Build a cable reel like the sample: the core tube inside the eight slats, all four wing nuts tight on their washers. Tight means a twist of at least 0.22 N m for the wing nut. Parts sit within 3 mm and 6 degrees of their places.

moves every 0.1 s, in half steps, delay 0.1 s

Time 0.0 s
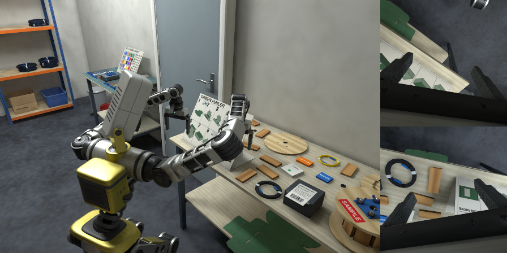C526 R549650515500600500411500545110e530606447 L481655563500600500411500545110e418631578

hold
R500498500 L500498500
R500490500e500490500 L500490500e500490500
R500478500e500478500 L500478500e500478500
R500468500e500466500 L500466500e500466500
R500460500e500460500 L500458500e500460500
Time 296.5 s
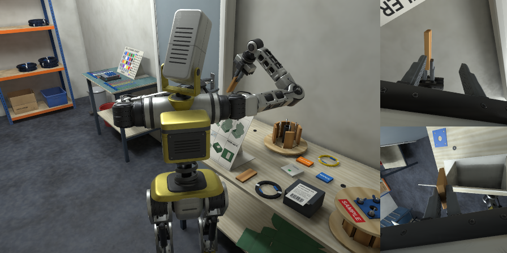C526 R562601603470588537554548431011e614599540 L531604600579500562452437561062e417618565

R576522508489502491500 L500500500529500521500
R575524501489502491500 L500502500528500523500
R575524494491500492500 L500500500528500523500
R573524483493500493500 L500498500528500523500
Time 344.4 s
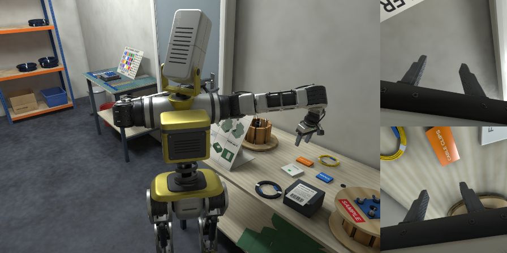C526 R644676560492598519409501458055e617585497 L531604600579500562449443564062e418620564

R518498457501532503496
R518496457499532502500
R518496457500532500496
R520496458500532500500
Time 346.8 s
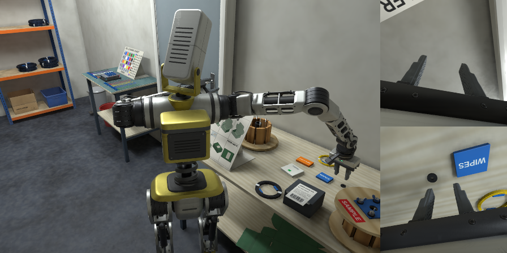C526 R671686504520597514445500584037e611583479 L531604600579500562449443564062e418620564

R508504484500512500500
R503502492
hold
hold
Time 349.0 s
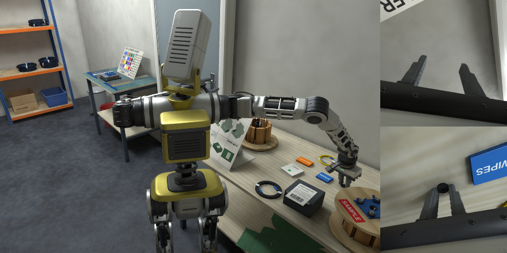C526 R674696500522597512453500588019e613591479 L531604600579500562449443564062e418620564

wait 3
R500500500
R500496500
R500488500
R498478499
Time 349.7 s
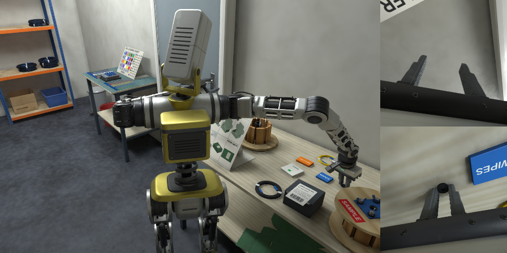C526 R674695500521597512453500588020e613591479 L531604600579500562449443564062e418620564

R500474500
R500472500
R500472500
R500476500
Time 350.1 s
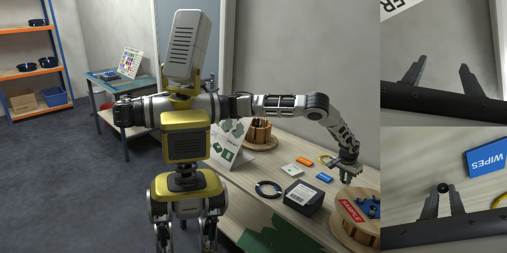C526 R673689500522597512453500588020e612587478 L531604600579500562449443564062e418620564

R500484500
R500490500
R500494500
hold
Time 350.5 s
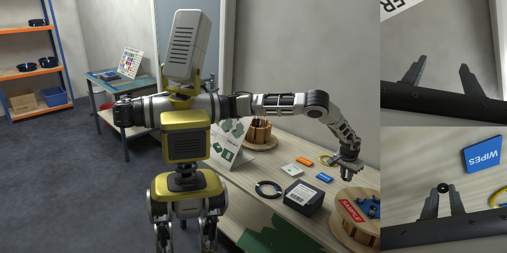C526 R673686500521597512453500588020e611584477 L531604600579500562449443564062e418620564

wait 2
R500494504
R496484509
R494472517500502500500
R493460526
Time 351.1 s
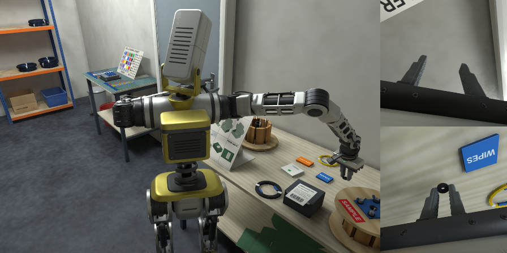C526 R673684501522597512453500588020e610582478 L531604600579500562449443564062e418620564

R487448535
R482442539500502500500
R479442539
R479446544
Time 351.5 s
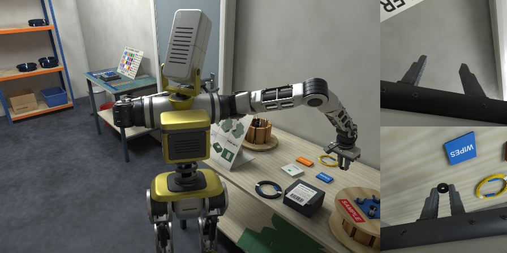C526 R670674508522597511454500589020e608573480 L531604600579500562449443564062e418620564

R479456551e490456530
R479464558500502500500e493462536
R477470561e496468536
R476472563e495472533
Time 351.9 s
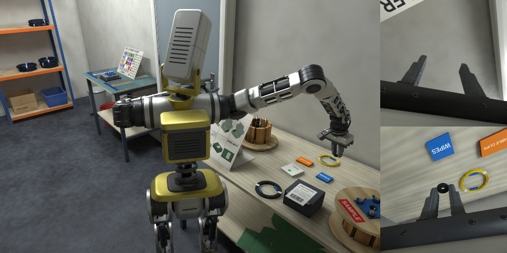C526 R666664518522597511455501589020e606563486 L531604600579500562449443564062e418620564

R474474562e494474534
R473476564e493476536
R473476564e493478536 L500500500
R473476564e494480534
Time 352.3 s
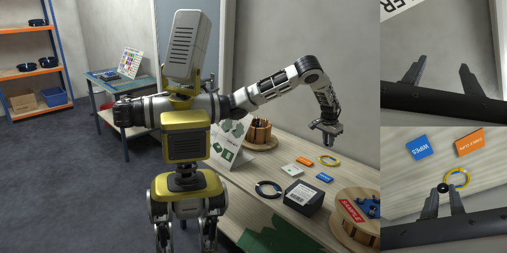C526 R661658532522597510455501589020e605557494 L531604600579500562449443564062e418620564

R475476565502502501500e494482534
R477474566
R477474566
R475476565
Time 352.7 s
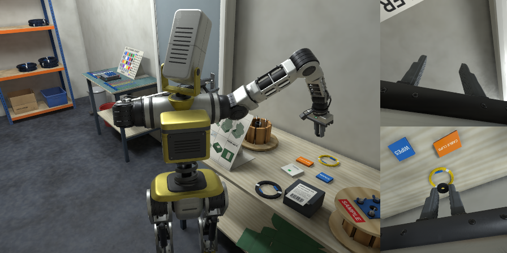C526 R655653546522597511456500590020e603553502 L531604600579500562449443564062e418620564

R476478559
R480482549
R489488536
R493494522
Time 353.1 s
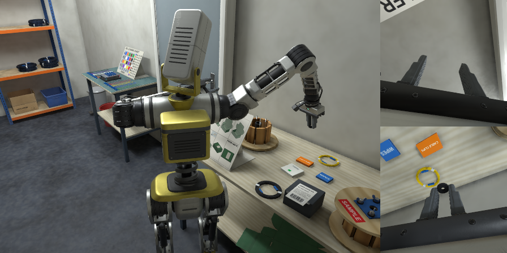C526 R650648558522597511456500590020e602551508 L531604600579500562449443564062e418620564

R495496511
R498498503
hold
hold
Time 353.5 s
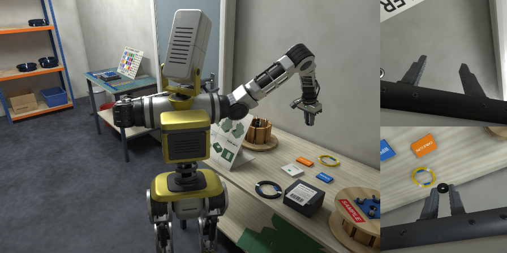C526 R649647561522597511456500590020e602551509 L531604600579500562449443564062e418620564

B500500503
B500500512
B500500525
R499500502 L497500501 B500500538
